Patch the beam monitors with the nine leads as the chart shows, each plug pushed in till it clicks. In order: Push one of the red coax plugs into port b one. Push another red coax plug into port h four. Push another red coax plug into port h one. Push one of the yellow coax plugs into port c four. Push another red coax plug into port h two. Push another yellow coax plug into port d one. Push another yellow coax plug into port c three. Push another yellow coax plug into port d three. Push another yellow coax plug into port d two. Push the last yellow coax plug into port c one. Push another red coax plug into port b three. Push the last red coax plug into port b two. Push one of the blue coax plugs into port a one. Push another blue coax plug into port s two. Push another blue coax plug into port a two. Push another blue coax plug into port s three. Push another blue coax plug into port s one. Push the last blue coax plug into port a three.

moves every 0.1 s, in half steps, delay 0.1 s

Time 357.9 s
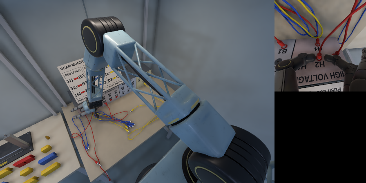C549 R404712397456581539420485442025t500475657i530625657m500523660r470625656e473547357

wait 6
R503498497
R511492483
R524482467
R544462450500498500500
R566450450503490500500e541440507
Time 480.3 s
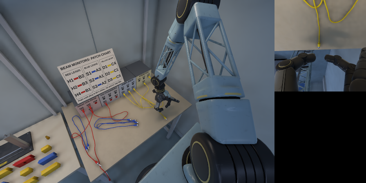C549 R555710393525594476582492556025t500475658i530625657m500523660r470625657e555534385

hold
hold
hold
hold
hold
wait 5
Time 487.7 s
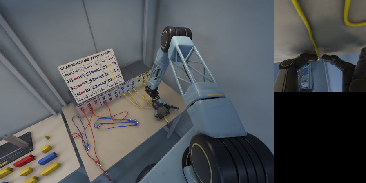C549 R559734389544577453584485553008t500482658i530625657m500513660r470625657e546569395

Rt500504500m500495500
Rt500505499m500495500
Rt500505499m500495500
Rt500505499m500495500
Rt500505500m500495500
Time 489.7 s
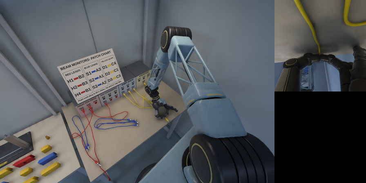C549 R559734389544577453584485553000t500490658i530608669m500506661r470607670e546569395

Rt500486500i500514489m500516499r500515489
Rt500487501i500512491r500511491
Rr500506495
Ri500503497
hold
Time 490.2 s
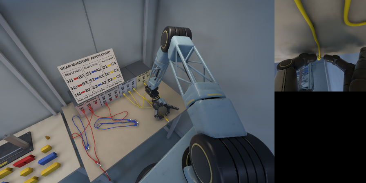C549 R559734389544577453584485553021t500477658i530624657m500521660r470623658e546569395

Rt500499500i500502498m500501500
Ri500503497
R500500500i500503497
Ri500505496
hold
Ri500505496
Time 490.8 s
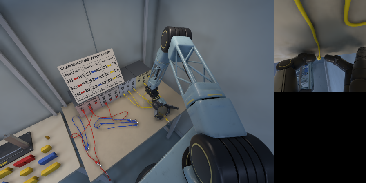C549 R559734389544577453584485553024t500475658i530621660m500522660r470625657e546569395

hold
Ri500501499
hold
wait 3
R500494500
R500478500
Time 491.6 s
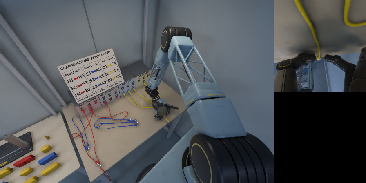C549 R559734389544577453584485553024t500475658i530625657m500522660r470625657e546569395

R499456501503500503500e520454494
R497430503513498513500e562410486
R497416506521496521500e595384475
R499416507528496528500e589374464
R494430506528496528500
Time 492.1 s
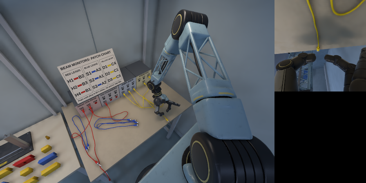C549 R559718390534587465584488553024t500475658i530625657m500522660r470625657e560547390

R492448503520496523500
R493464501511498514500
R500482503
hold
hold
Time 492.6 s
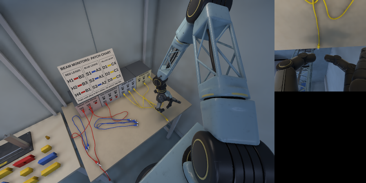C549 R557710391525594475584492553024t500475658i530625657m500522660r470625657e566534385

hold
hold
hold
hold
R503512494497502497500
R507526487494504494500
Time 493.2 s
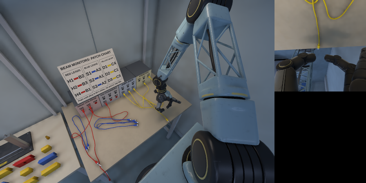C549 R557710391525593474584492553024t500475658i530625657m500522660r470625657e566535385

R514546477486506486500
R520560472479510479500
R521572470472512475500e472610537
R518576473472512475500
R513572479479508482500
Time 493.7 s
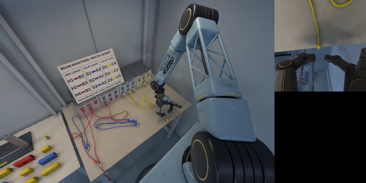C549 R562725384537581455587487547024t500475658i530625657m500522660r470625657e561558393

R508560486489506489500
R507544493
R501530496499500499500
R499516499
R499506501
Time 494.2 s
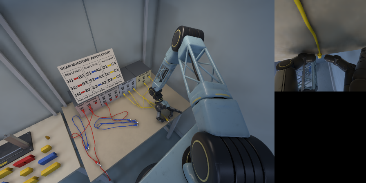C549 R563735382540576449587486546023t500476657i530625657m500522660r470625657e560571395

hold
hold
R500504503501500499500t500498502
hold
hold
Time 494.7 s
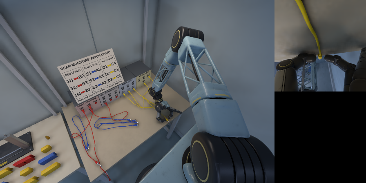C549 R563735382540577449587486546023t500476657i530625657m500522660r470625657e560571395

Rt500502501m500497500
Rt500504501m500495500
hold
Rt500503501m500495500
Rt500502501m500495500
Rt500502501m500495500
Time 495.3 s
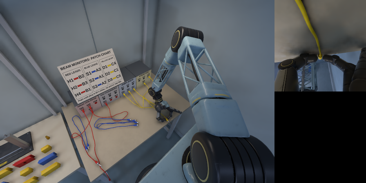C549 R563735382540577450587485546012t500481657i530625657m500516660r470625657e560571395

Rt500503501m500495500
Rt500503501m500495500
Rt500498501m500499500
Rt500503498i500498502m500491495r500498501
Rt500509494i500494505m500482488r500495504
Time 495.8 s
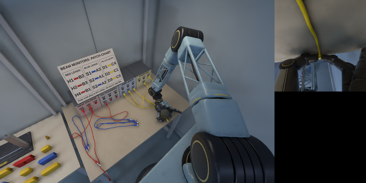C549 R563735382540577450587485546007t500482657i530625657m500512660r470624658e560571395

Rt500514492i500493506m500476483r500493506
Ri500492506r500492506
Rt500515492i500492506m500474483r500492506
Ri500492506r500492506
Ri500492506r500492505
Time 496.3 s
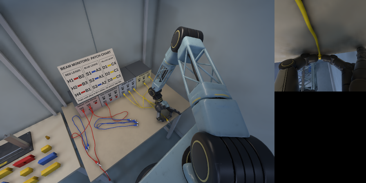C549 R563735382540577450587485546006t500482657i530615665m500512661r470612667e560571395

Rt500516491i500492505r500492505
Ri500507494r500509493
Ri500513489r500514490
Ri500513489r500514490
Ri500509492m500474482r500510492
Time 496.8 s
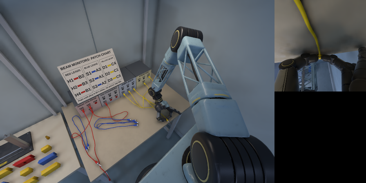C549 R563735382540577450587485546006t500483657i530625657m500512661r470620661e559571395

Ri500502498
Ri500499501
Rr500501499
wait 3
R497484503
R493460510500496500500
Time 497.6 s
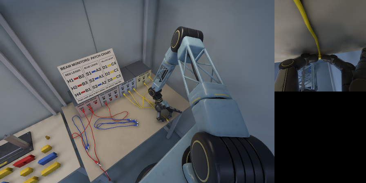C549 R563735383540577450587485546006t500483657i530626656m500512661r470626656e560570395

R485430527499478499500e466440492
R473416541496458496500e433432488
R462424553493438493500e404448486
R458442560489428489500e388470485
R458458560487424485500e377488482
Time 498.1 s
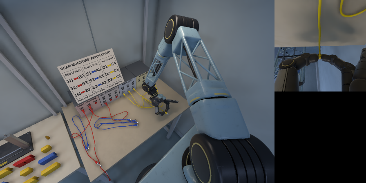C549 R557717393559573466563485576006t500483658i530626656m500512661r470626656e543557392

R456470558490422482500
R456482555496420482500
R459488555498420482500
R464494554500420483500
R466498551501420487500
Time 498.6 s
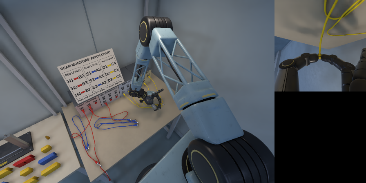C549 R548712409578562510499485599006t500483658i530626656m500512661r470626656e515557386

R469500548503422491500
R473500544503424494500
R476502541503430497500e428500465
R479502535500436500500e446500472
R480502534500440503500
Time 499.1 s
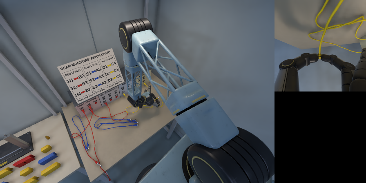C549 R541712421560558555441485580006t500483658i530626656m500512661r470626656e497556377

R483502534499442504500
R485502535496442504500
R482500535496442504500
R482500535493442504500e552488524
R483500537492442506500e569486529
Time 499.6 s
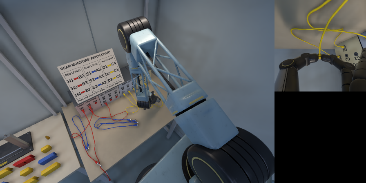C549 R535712432522562575409486538006t500483658i530626656m500512661r470626656e501555379

R485500541490442504500e579482531
R482500541489444506500e582480528
R479498544487444504500
R480496545487444504500
R482498544487446501500
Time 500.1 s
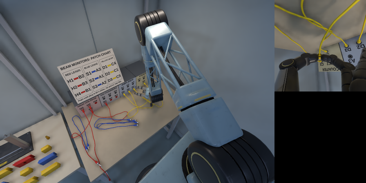C549 R529712442488569571401486498006t500483658i530626656m500512661r470626656e519550385

R482498544487448501500
R479498547487450499500
R478496548490452499500
R473496547490454499500e585496514
R472496548491456497500e596500514
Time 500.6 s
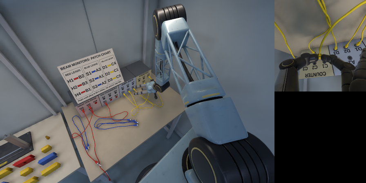C549 R521712454461576553412485455006t500483658i530626656m500512661r470626656e537548389

R468496558493462499500
R465498564497472500500
R468502552499484501500
R475504534
R490502516
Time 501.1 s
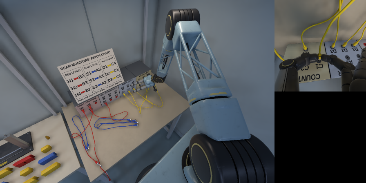C549 R514712466453577544421485441006t500483658i530626656m500512661r470626656e548552391

hold
hold
hold
hold
hold
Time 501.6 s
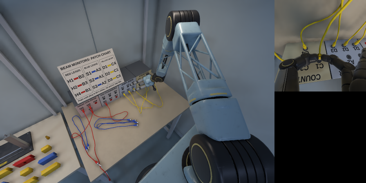C549 R514712466453577544420485441006t500483658i530626656m500512661r470626656e548552391

hold
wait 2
R499500501
R496500504
R493500507
R493500510
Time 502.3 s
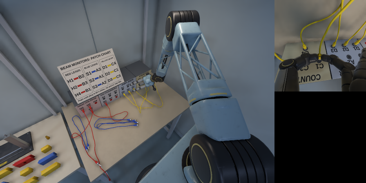C549 R513712467453577544421485441006t500483658i530626656m500512661r470626656e548553391

R493502510
R494502509
R494500509
R494498509
R494498509
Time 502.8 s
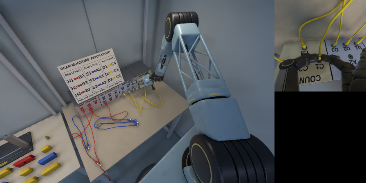C549 R512713469453577544421485441006t500483658i530626656m500512661r470626656e547554392

R494500509
R494500509
R494500509
R493500510
R492498509
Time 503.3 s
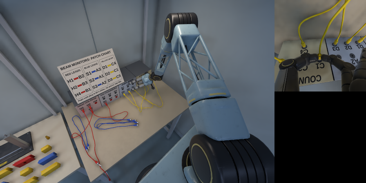C549 R511713471453577544421485441006t500483658i530626656m500512661r470626656e547555392

R492496509
R492492509
R490492510
R489494511
R487498513
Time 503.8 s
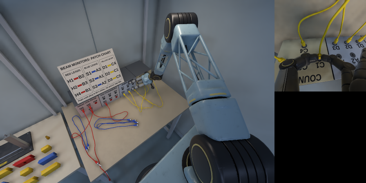C549 R510712472453577544420485442006t500483658i530626656m500512661r470626656e547554392

R486498514
R486498514
R485498513i500499501r500501498
R482498516r500504496
R480498517r500502498
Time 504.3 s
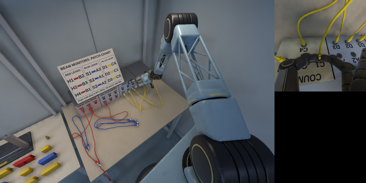C549 R509712473453577544421485441006t500483658i530626656m500512661r470627655e546555392

R499500499
R500500497500502500500r500498502
R500502497r500497503
hold
hold
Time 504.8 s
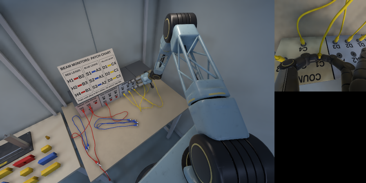C549 R509712473453576544421485440006t500482658i530625657m500511661r470629652e546555392

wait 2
R497500497t500511494m500483489r500498502
Rt500503499m500496498r500500501
Rt500499500m500501500
hold
Rt500499500m500502500r500500499
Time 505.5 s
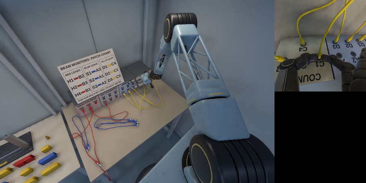C549 R509712473453576544421485441007t500481659i530625657m500512661r470629653e546555392

Rt500498500m500502500r500501499
R500500500t500495500m500504500r500502498
Rt500492500m500508500r500502498
Rt500492499m500509499r500499500
Rt500497499r500497503
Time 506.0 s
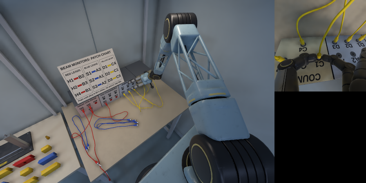C549 R509712473453577544421485441018t500476659i530625657m500517661r470630652e546555392

Rt500500499r500494505
Rr500496504
Rr500495505
hold
Rr500494505
Rr500493506
R504498496r500493506
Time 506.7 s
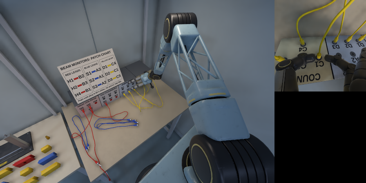C549 R509711472452576544421485440025t500475657i530625657m500522660r470626655e546555392

R515492479
R525478457499504499500r500494506
R529456428499508499500r500501500
R519446407497512500500r500503497
R490460402496520501500
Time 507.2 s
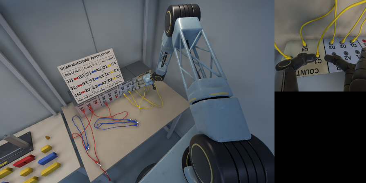C549 R514703457456577546417484446025t500475657i530625657m500522660r470621660e545542388

R463482407494528503500r500504496
R444496408493534501500r500505496
R442500403492538503500
R440498398492542506500
R440500398492548509500
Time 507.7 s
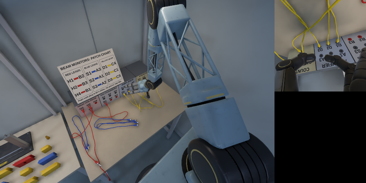C549 R502701433468579553405478476025t500475657i530625657m500522660r470625657e521533379

R440500398493554510500e385488448
R439502397493556510500
R439500397493556510500
R437502399494556511500
R440502404496556510500
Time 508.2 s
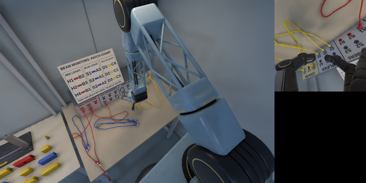C549 R489701410485580559407469519025t500475657i530625657m500522660r470625657e494530365

R443504410497554509500e398500421
R443502415497552506500e406500418
R447502420497550503500e415498418
R450500425497548503500e423496418
R454500427497544503500
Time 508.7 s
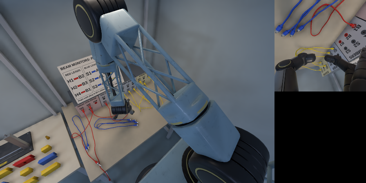C549 R476701389507581559427464558025t500475657i530625657m500523660r470625657e473530346

R454500430497542503500
R456500431494542503500e473498465
R456502434493542501500e501500504
R459502437493542501500e520506531
R456502434493544501500e529518548
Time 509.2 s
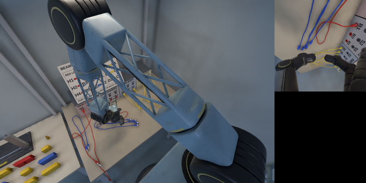C549 R465701370527584548457466584025t500475657i530625657m500523660r470625657e468529340

R444500417489552503500e526524548
R436500403486560503500e513526535
R429500393482566504500e503530525
R424502383480570506500
R423502379480570509500
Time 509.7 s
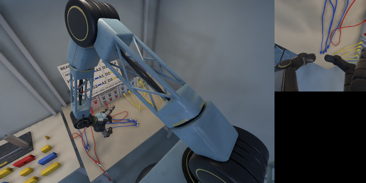C549 R449701343542589518509477597025t500475657i530625657m500523660r470625657e471536347

R426502379480566511500
R427506380483562511500e496530513
R427514380487558513500e484530499
R434528390492548511500e474532489
R447536406493538510500e472534486
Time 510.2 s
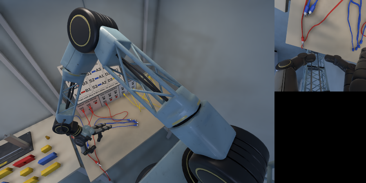C549 R433704315536593491552488585025t500475657i530625657m500523660r470625657e467543347

R463536432496526507500
R477528455497516506500
R487516476499508504500
R496508490499504501500
hold
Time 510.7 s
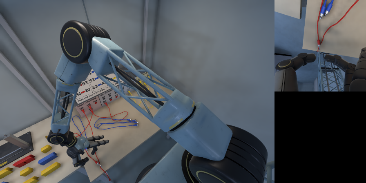C549 R428710304532594485563491577025t500475657i530625657m500523660r470625657e462548345

hold
hold
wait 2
R503518500497498494500
R506540497493496487500
R508568497487494473500e462596490
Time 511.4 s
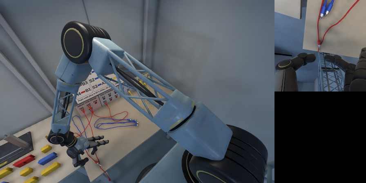C549 R428712304534593484563491577025t500475657i530625657m500523660r470625657e461554346

R510582499484492462500e443616464
R510586496486492463500
R511580497489494472500
R511564500493496484500e493598501
R507546499e504570513
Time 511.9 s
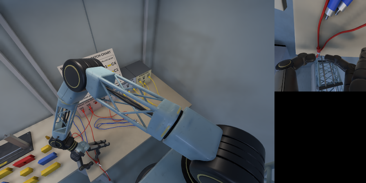C549 R431731304558578476555484582025t500475657i530625657m500523660r470625657e453583342

R500526497
R500510500500500500500
Rt500499502
hold
hold
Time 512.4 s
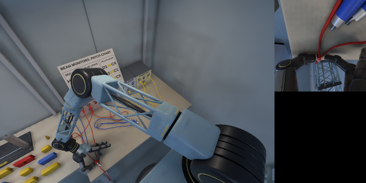C549 R432735303559577475554485583023t500476656i530625657m500523660r470625657e454588343

Rt500500502m500498500
Rt500503502m500495500
hold
R503504503t500503501m500495500
Rt500503501m500495500
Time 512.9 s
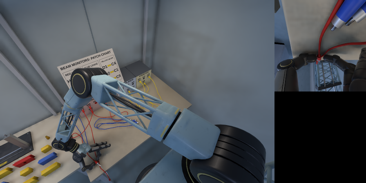C549 R431735303559577475554485583015t500479657i530625657m500517660r470625657e454587343

Rm500495500
Rt500502501m500495500
Rt500503501m500495500
Rt500502499i500499501m500494496r500498501
Rt500508496i500496504m500485490r500495504
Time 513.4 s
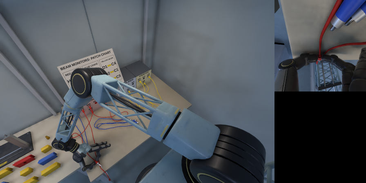C549 R431735303559577476554485583008t500482657i530625657m500513661r470624657e454587343

Rt500513492i500492507m500477483r500493506
Ri500491507r500492506
Rt500515492i500492507m500475484r500492506
Ri500492506r500492506
Ri500492506r500492505
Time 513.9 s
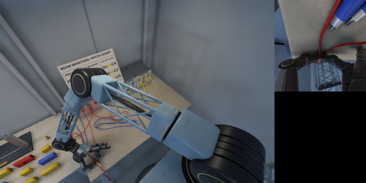C549 R432735303559577476554484583007t500482656i530616665m500512660r470614666e454587343

Rr500492505
Ri500492505r500492505
R503504500500500500500i500503497r500504498
Ri500513489r500514490
hold
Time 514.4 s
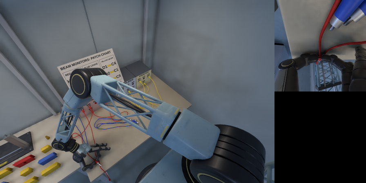C549 R432735303559577476554484583007t500483657i530621660m500512660r470614665e453587343

Ri500509493r500514489
Ri500503497r500509493
Ri500501499r500506495
Ri500499501
Ri500498502
